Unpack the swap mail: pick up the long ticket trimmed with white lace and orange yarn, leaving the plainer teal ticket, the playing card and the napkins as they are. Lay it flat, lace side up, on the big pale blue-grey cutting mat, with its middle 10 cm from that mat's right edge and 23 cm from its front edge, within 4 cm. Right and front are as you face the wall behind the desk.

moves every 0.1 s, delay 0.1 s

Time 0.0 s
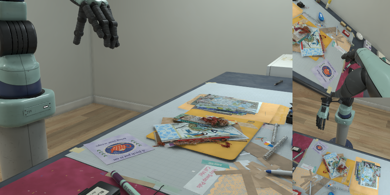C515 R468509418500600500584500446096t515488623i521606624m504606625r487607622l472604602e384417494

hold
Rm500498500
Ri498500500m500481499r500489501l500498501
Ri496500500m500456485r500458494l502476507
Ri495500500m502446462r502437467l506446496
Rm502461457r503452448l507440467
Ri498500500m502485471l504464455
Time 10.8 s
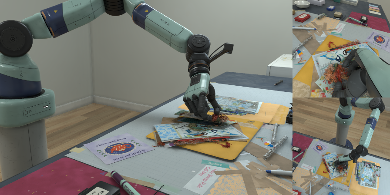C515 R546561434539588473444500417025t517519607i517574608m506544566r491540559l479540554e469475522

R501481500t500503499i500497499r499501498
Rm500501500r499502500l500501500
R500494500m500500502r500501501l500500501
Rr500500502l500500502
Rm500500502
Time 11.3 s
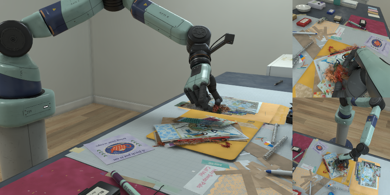C515 R546556434539588473444500417025t517519607i516574608m506544566r490541558l478541553e468473522

hold
hold
R497498494500494500500
R493495487500488500500
R489492479500482501500
R486491475500478501500
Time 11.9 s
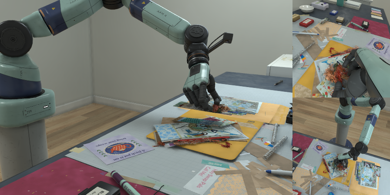C515 R545555431541588476449500414025t517519607i516574608m506544567r490541560l478541554e468471521

R485492473500477501500
R484493473500476500500
R484495472500476500500
R484496472500475500500
R485496471500475501500
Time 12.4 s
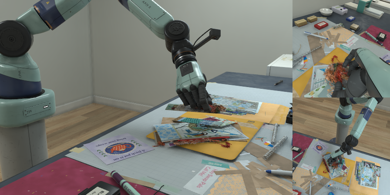C515 R540552422545589490479500402025t517519607i516574608m506544567r490541560l478541554e463459513

R485496472500475501500r500500501
R485497472500475500500
R485498472500475500500r500501500
R485499471500475500500t500504499i501496499m500500499r500501499l501500499
R486499471500475500500t500505499i501495499m500500498r500501498
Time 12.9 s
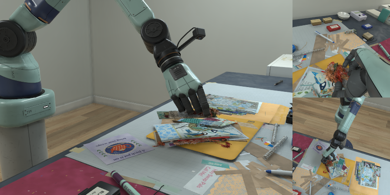C515 R534552411545589505512500401025t517519607i516574608m506544567r490542560l478540554e456446492

R486500472500476500500i501494498m500500497r500501497l500501498
R487501474500477500500t500506498
R488502475500478500500m500500498r500501498l500501498
R488503476500478500500
R488505475501478500500
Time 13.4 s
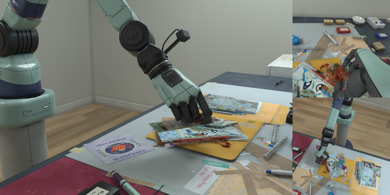C515 R528553402540590518542499409025t517519607i517574608m506544563r490543557l478542551e441440458

R488507475501478500500
R489508474501477500500
R489510474500476499500
R490513475500476499500
R491516479501478499500
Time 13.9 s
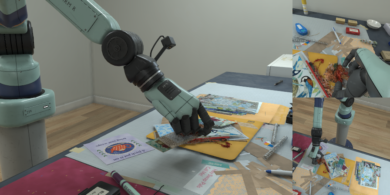C515 R524557393531590529568500427025t517519607i517574608m506544563r490543556l478542551e416452422

R493519483501481499500
R495522489t499504499i500495499
R497522493500493499500t499502499i500497499m500500501r500499500l500500501
R498516497m500500502r500499502l500499502
R499510499m500500503
